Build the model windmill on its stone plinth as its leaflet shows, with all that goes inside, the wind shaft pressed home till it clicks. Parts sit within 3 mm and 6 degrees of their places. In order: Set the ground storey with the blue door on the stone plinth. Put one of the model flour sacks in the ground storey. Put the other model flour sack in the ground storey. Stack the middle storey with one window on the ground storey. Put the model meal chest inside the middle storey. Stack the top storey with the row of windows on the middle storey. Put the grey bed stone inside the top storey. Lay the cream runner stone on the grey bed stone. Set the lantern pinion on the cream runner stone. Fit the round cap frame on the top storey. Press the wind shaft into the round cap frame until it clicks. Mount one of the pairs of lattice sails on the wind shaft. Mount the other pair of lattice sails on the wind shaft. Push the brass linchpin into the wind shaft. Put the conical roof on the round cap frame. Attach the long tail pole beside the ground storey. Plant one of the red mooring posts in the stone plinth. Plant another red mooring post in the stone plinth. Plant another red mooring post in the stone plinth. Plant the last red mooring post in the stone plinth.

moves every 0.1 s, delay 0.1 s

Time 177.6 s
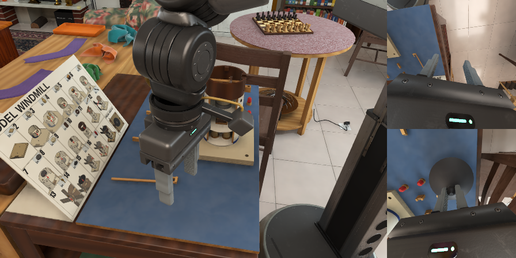C537 R510638530500600500507500600019e544528562 L494591332500600500450500414060e554501327

R516451469501486499500
R516452470501486499500
R516452470501486499500
R516453469501485499500
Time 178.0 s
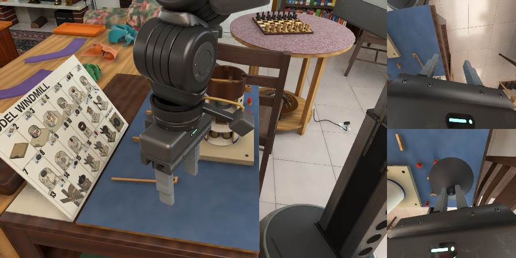C537 R517619518500600501488499599019e544520563 L494591331500600500450500413060e554501327

R517452468501485499500e489476489 Le500499500
R518453467501486499500e485470484
R519454466501488500500e483464478
R519457463501490500500e481457473
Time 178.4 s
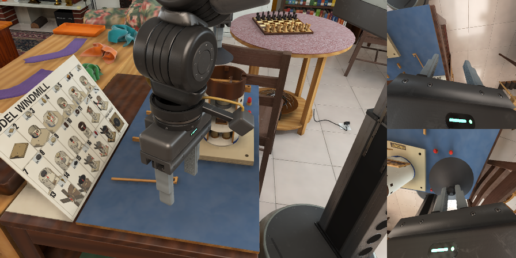C537 R523600505500600503469497595019e539509557 L494591332500600500450500414060e554501327

R519460459501493499500e478458464
R515467454500498499500e476465456
R511474449500504499500e474472451
R504483444499511499500e474477445
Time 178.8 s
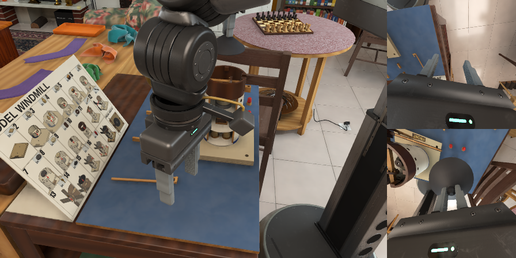C537 R528588490499600503465497594019e532497546 L494591331500600500450500414060e554501327

R499489441499517500500
R495494442498520500500
R493496442498521500500
R492497446498521500500
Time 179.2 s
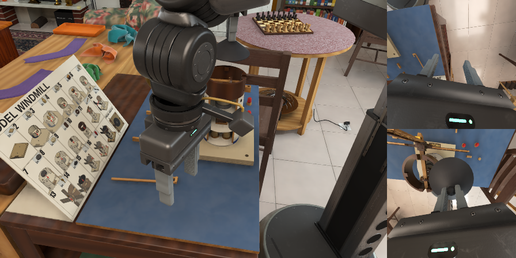C537 R527583464500600502491498600019e520490519 L494591331500600500450500414060e554501327

R493499451498519500500
R495504463498515500500e494501465
R497509475499510500500
R498511488499505501500
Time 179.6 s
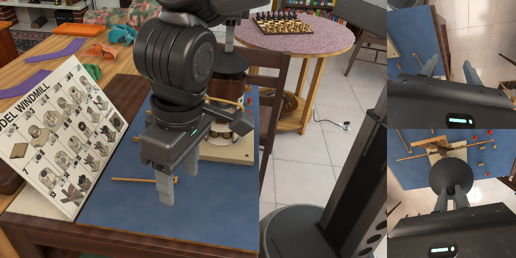C537 R524585449501600500513500599019e516490504 L494591331500600500450500414060e554501327

R499509496
R500505501
R500502501500500500500
hold
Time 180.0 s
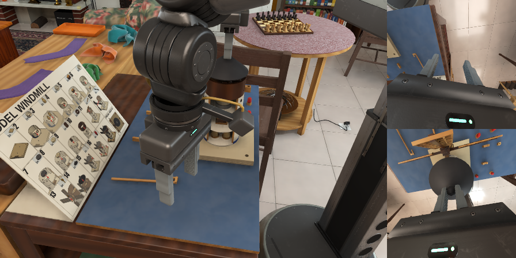C537 R524588448500600499514501599019e516493503 L494591332500600500450500414060e554501327

hold
hold
R501500501
R501502502
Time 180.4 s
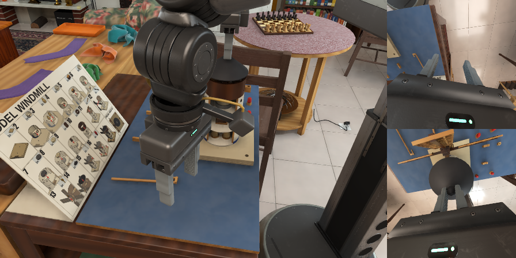C537 R524588447500600499514500599019e516493502 L494591331500600500450500414060e554501327

R501504502500500499500
R500504501
R500504500
R500504499
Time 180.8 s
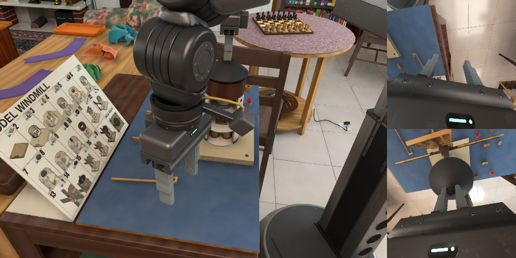C537 R524589448501600499514500599019e515494503 L494591332500600500450500414060e554501327

R501505500
R501505500
hold
R500502500
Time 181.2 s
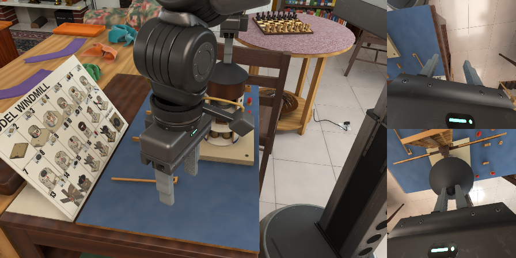C537 R524591448501600500514500599019e515495502 L494591331500600500450500414060e554501327

R500500500
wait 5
R500500501500500500518
hold
hold
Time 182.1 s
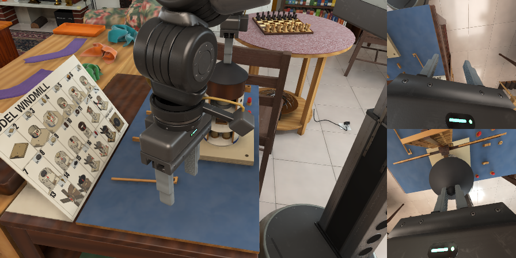C537 R524591448501600499514500599019e515495502 L494591331500600500450500414060e554501327

hold
R500493500
R500480499
R501468509
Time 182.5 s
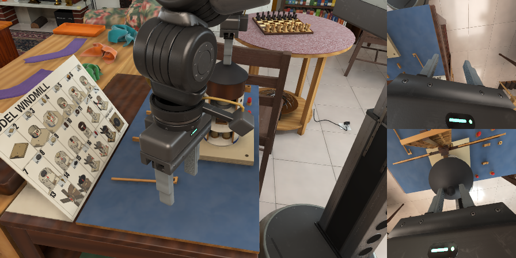C537 R524589448501600500514500599037e516493503 L494591331500600500450500414060e554501327

R504463529
R506468550
R506479563e524487565
R506497567e527492562
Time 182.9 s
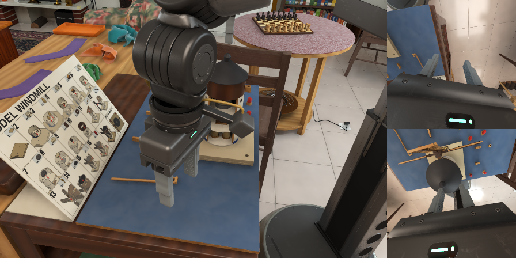C537 R526576461501600499514501599037e523485522 L494591331500600500450500413060e554501327

R506518564e523508557
R506531557
R505536550
R504531540
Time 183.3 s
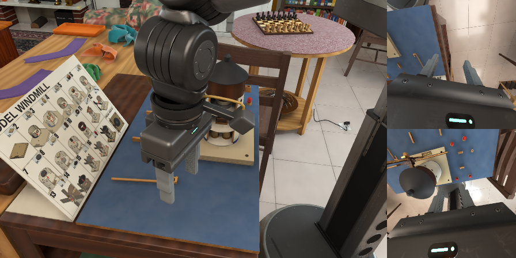C537 R528583485501600499514501599037e532493544 L494591332500600500450500414060e554501327

R503520528
R502509516
hold
hold
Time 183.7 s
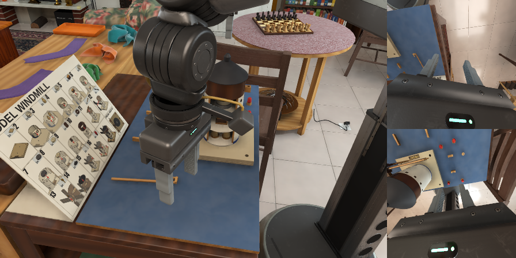C537 R530591496501600499514501599037e536498551 L494591332500600500450500414060e554501327

hold
hold
hold
B500500493
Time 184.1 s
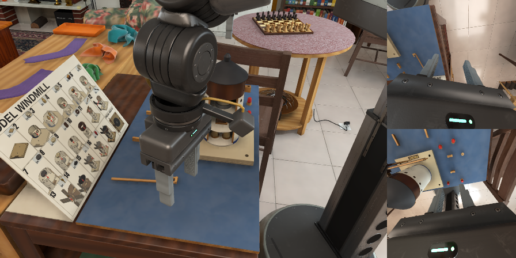C537 R530591495501600500514500599037e536498551 L494591331500600500450500414060e554501327

B500500479
R501500501 L500500501 B500500462
L499499503 B500500448
B500500437
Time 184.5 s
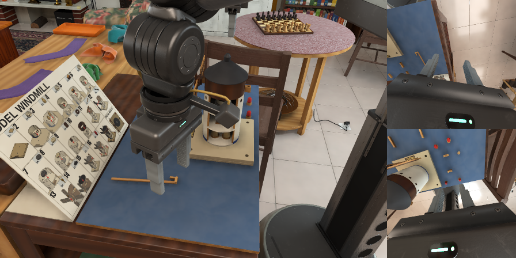C537 R535590503501600500522500598037e548498561 L487591342500600500444500417060e544501336

R501501503 L500499504 B500500430
B500500427
B500500429
B500500434
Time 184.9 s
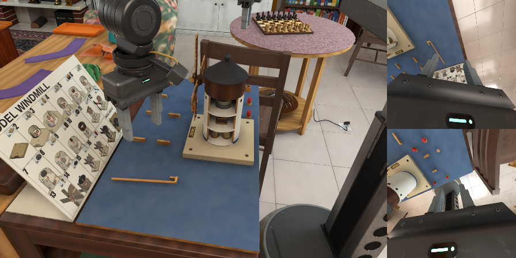C537 R552591524501600499541500591037e577499577 L472591376500600500428500431060e526501358

L500500498 B500500444
B500500457
R499499499 L500500498 B500500473
R499499498 B500500489
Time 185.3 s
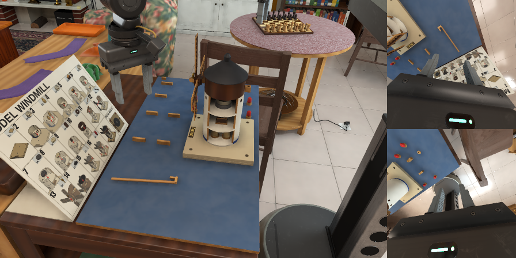C537 R565591535501600499553501585037e594499583 L466591400500600499419500441060e519501372

R498499497 L500500496
hold
hold
hold
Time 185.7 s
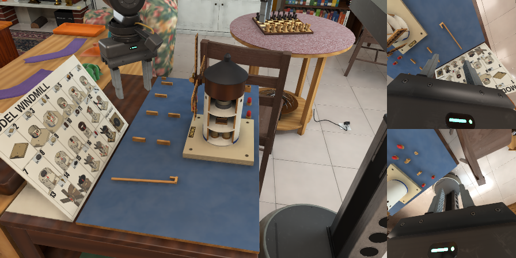C537 R567591536501600499555500584037e596498584 L465591402500600500418500443060e517501373

hold
L507498498500497500466
L513502494500493500500
L515522491500487500500
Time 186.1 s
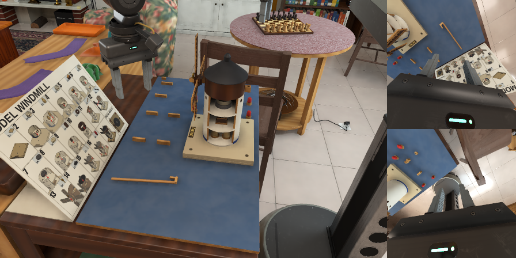C537 R567591536501600499555500584037e596498584 L466591403500600500419500442060e518501372

L514545492500482500500
L511559494500478500500
L508561497500476500500
L506560498501474500500
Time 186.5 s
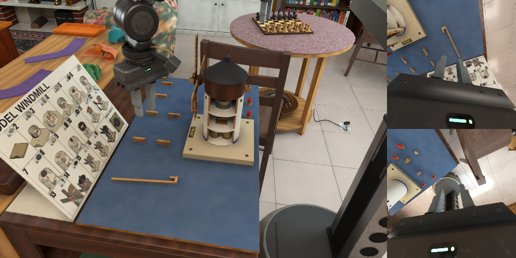C537 R567591536501600499555500584037e596498584 L472608399500600499437499422026e516514365

L505561499501473500500
L504561498500474500500
L503560499500476501500
L502555499500479501500
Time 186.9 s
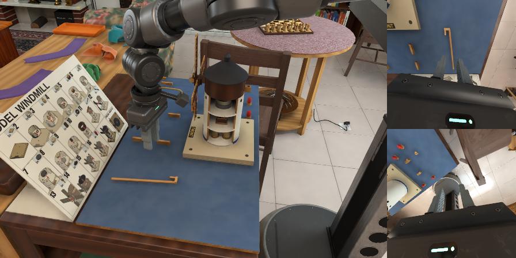C537 R567591536501600499555500584037e596498584 L474633398501600500469500405026e517534369

L500549500500483501500
L500540500500487500500
L500531500500491500500
L500519500500495501500
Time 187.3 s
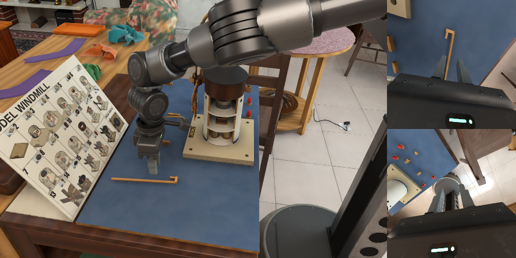C537 R567591536501600499555500584037e596498584 L474651398501600500492500400026e521549377

L500512501
hold
L500502500
hold
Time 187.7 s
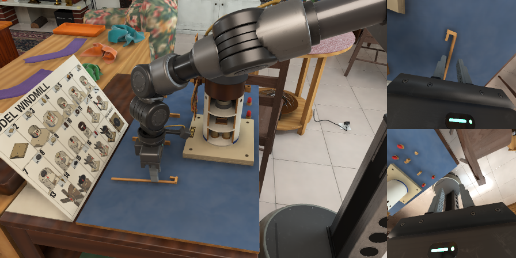C537 R567591536501600499555500584037e596498584 L474656398500600500495500400026e522551379

hold
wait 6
L500509503
L501518505500501500500
L502520505
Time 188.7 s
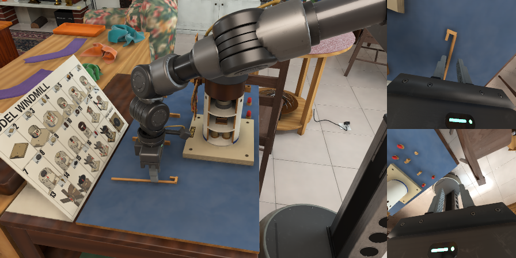C537 R567591536501600499555500584037e596498584 L474658399500600500494500400026e524555383

L500514502500501500500
L499508500
hold
hold
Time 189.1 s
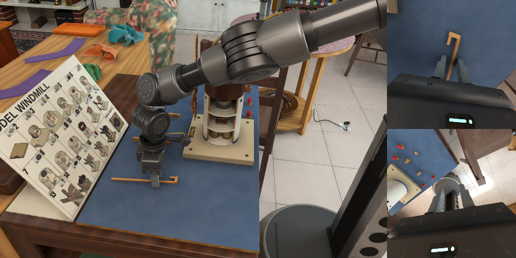C537 R567591536501600499555500584037e596498584 L474663400500600500493500400026e527560389

hold
hold
L500500501500500500474
hold
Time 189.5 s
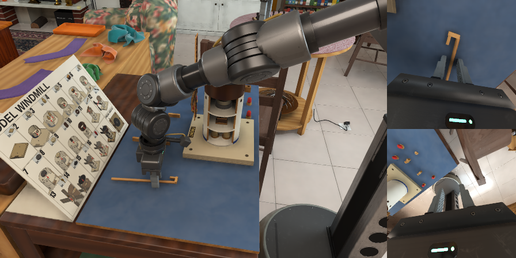C537 R567591536501600499555500584037e596498584 L474663400500600500493500400026e527560389

hold
hold
hold
hold
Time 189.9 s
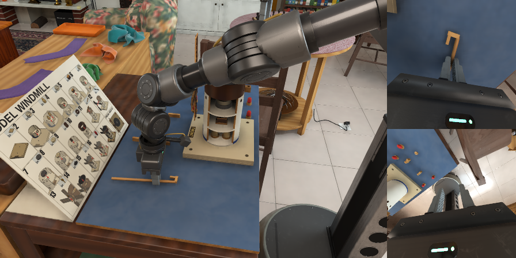C537 R567591536501600499555500584037e596498584 L474663400500600500493500400007e527560389

L503495499501499500500
L506483500502497499500
L514476500506494498500
L528477501511490497500
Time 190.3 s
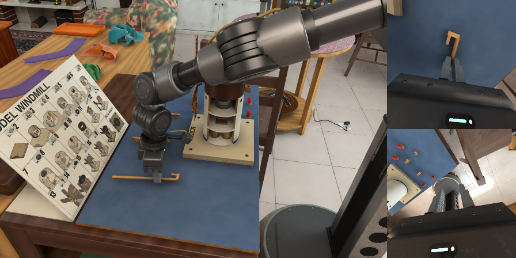C537 R567591536501600499555500584037e596498584 L475659400500600502496502400007e524557382

L538479501515486497500e505497413
L545479502518482495500e519508415
L550480502521479492500
L553480504524477488500
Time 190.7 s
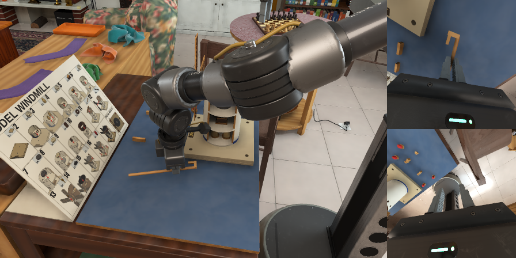C537 R567591536501600499555500584037e596498584 L493650401504596526521525405007e528554343

L552480505525476486500
L551479509525477484500
L550479512525478482500
L548478518525479479500
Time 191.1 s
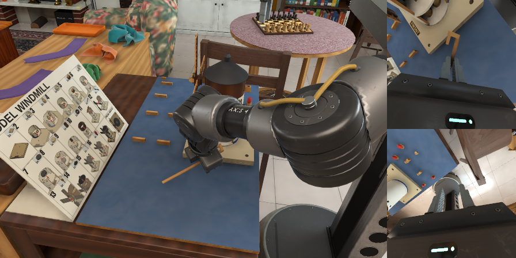C537 R567591536501600499555500584037e596498584 L513641403509581557555544429007e543560320

L546477522525480477500
L543477527524482476500
L540477531524484475500
L537476537524486474500e525523496
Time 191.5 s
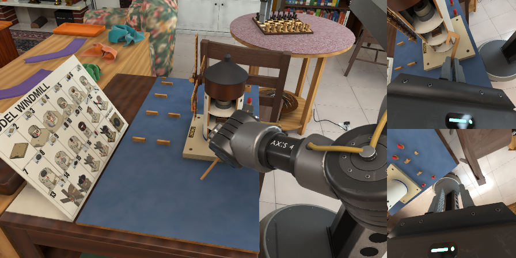C537 R567591536501600499555500584037e596498584 L530632413513555582583539461007e556567311

L533476540524488473500
L532476544523491472500
L531476545522493473500
L529477544519495476500
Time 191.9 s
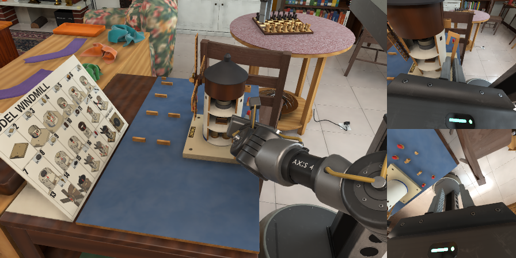C537 R567591536501600499555500584037e596498584 L543622430516522596597512481007e565579314

L525479541516497479500
L512486533512498484500
L499493524508499490500
L491499513504500495500
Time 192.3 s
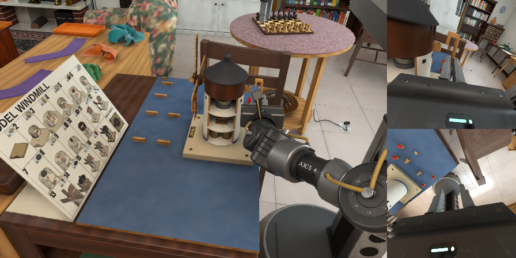C537 R567591536501600499555500584037e596498584 L549616443515502599599492485007e569589323

L490502506
hold
L498501500
L500500500
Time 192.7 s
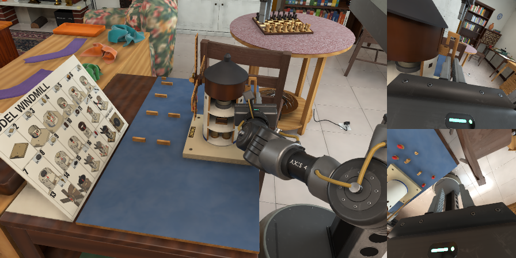C537 R567591536501600499555500584037e596498584 L546617445516500599598491484007e567589325

hold
hold
L500500500
hold
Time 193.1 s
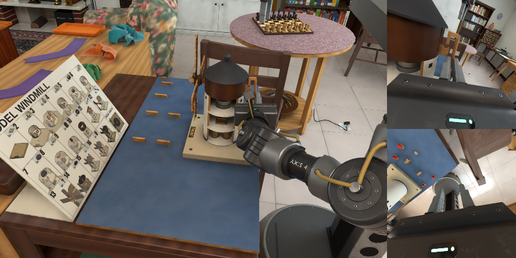C537 R567591536501600499555500584037e596498584 L546617445516500599598491485007e567589325

hold
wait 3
L500502500500499500500
L500503499501498500500
L500504499
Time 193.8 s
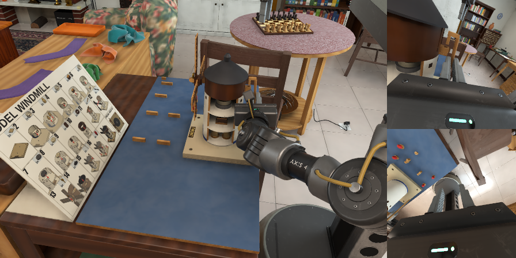C537 R567591536501600499555500584037e596498584 L546617445515500599598491485007e568590325

L500504500
L500505501
L500506500
L500506500
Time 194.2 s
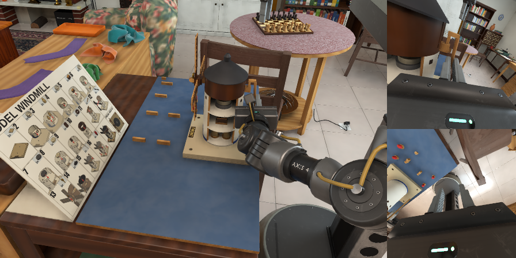C537 R567591536501600499555500584037e596498584 L546619445514499599599491486007e569590326

L500505500
L501505500
L501505499
L500505500
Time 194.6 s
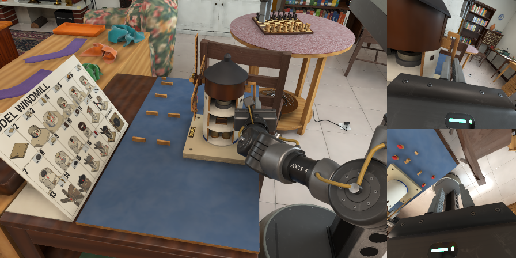C537 R567591536501600499555500584037e596498584 L546621445514500599599491486007e569591327

L500505500
L500500500
hold
hold
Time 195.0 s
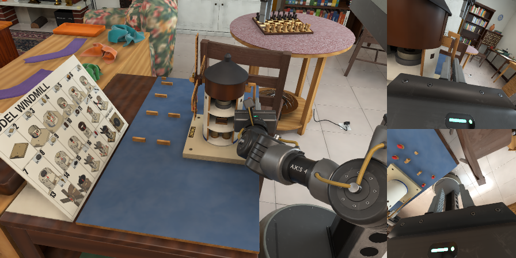C537 R567591536501600499555500584037e596499584 L546621445514499599599491486007e569591327

hold
hold
hold
L500500500500500500527
hold
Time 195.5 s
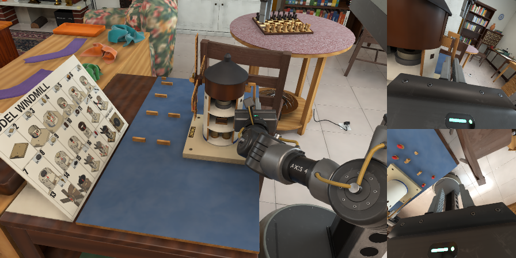C537 R567591536501600499555500584037e596498584 L546622445514500599599491486007e569591327

hold
hold
hold
hold
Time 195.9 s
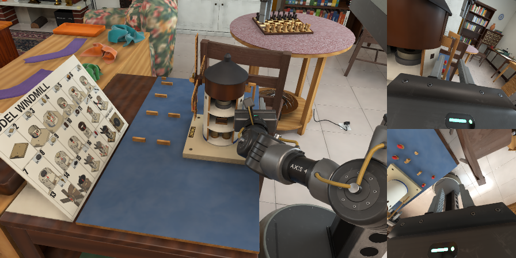C537 R567591536501600499555500584037e596498584 L546622445514500599599491486034e569591327

hold
Le491492497
Le484487496
Le482486496
Le483488497
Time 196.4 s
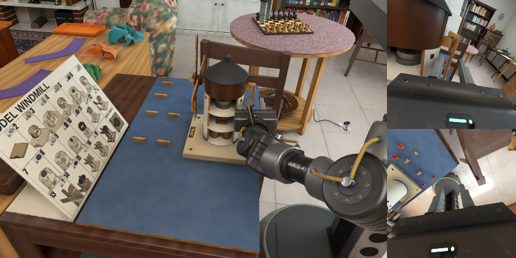C537 R567591536501600499555500584037e596498584 L546622445514500599599491486034e564587326

Le483487498
L499499491
L498499478
L504502474498499500500
